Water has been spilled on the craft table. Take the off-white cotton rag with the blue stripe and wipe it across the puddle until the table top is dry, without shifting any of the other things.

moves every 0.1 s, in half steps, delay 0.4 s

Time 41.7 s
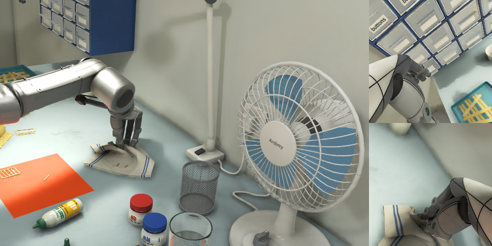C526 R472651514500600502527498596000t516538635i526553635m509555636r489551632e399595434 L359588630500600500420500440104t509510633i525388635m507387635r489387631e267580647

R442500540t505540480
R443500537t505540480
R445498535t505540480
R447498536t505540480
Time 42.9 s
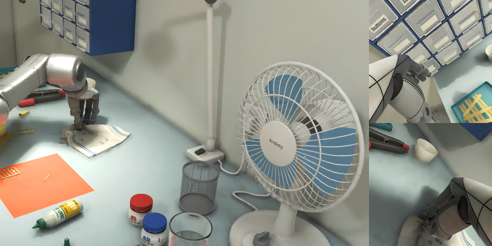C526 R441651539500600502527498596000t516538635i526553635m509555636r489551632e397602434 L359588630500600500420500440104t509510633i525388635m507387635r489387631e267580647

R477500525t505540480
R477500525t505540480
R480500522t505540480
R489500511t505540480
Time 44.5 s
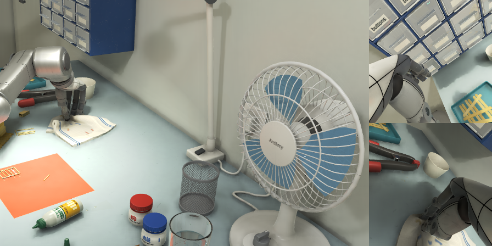C526 R429651552500600502526498596000t516538635i526553635m509555636r489551632e397607443 L359588630500600500420500440104t509510633i525388635m507387635r489387631e267580647

R489500510t505540480
R489500510t505540480
R491500510t505540480
R493500511t505540480
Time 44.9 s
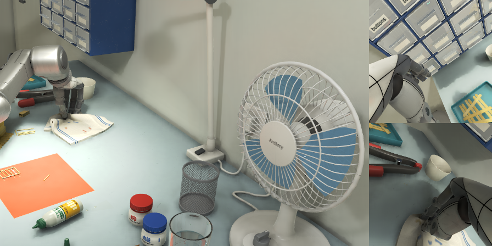C526 R427651555500600502526498596000t516538635i526553635m509555636r489551632e397608444 L359588630500600500420500440104t509510633i525388635m507387635r489387631e267580647

R497500510t505540480
R501500511t505540480
R506500510t505540480
R511500507t505540480
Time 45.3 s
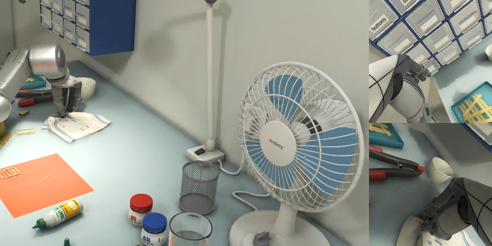C526 R425651557500600502526498596000t516538635i526553635m509555636r489551632e397609446 L359588630500600500420500440104t509510633i525388635m507387635r489387631e267580647

R514500504t505540480
R516500502t505540480
R517500498t505540480
R518500494t505540480
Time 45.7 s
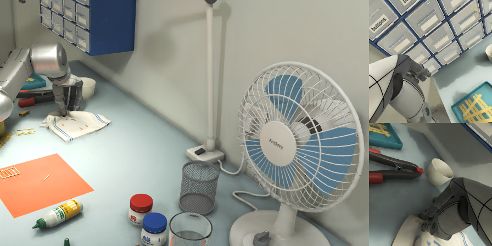C526 R426651559500600502526498596000t516538635i526553635m509555636r489551632e397609449 L359588630500600500420500440104t509510633i525388635m507387635r489387631e267580647

R520500489t505540480
R523500485t505540480
R524500481t505540480
R524500479t505540480
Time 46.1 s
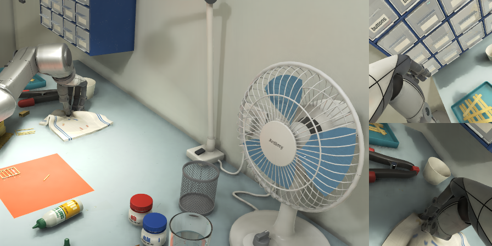C526 R429651560500600502526498596000t516538635i526553635m509555636r489551632e398608450 L359588630500600500420500440104t509510633i525388635m507387635r489387631e267580647

R525500476t505540480e505486489
R530500471t505540480
R536500464t505540480
R539500461t505540480
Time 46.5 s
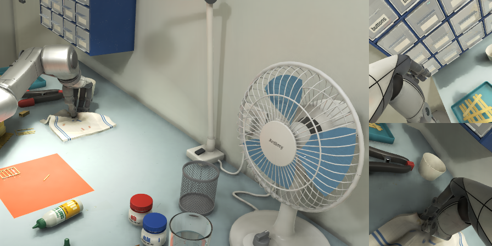C526 R433651557500600502526498596000t516538635i526553635m509555636r489551632e398607449 L359588630500600500420500440104t509510633i525388635m507387635r489387631e267580647

R543500455t505540480
R546500452t505540480
R549500449t505540480
R549500447t505540480
